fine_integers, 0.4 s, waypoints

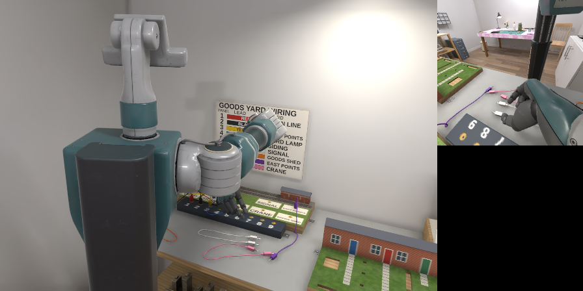R 451 -243 90, -18 -60 -78, -96 27 1, 13, tips 15 27 125, 15 67 125, 7 43 74, -9 40 66, -21 39 60. Camera -616 -199 675, 95 4 -30, 5 -100 2
45095,-24342,9028,15389,-20304,5264,1333,1538,2668,12488,1496,6676,12538,651,4328,7397,-950,4015,6595,-2143,3870,5965

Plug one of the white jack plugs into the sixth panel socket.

43741,-24121,5783,15073,-19294,6270,1362,1592,2673,12479,1472,6691,12526,644,4340,7421,-952,4027,6571,-2127,3869,5968
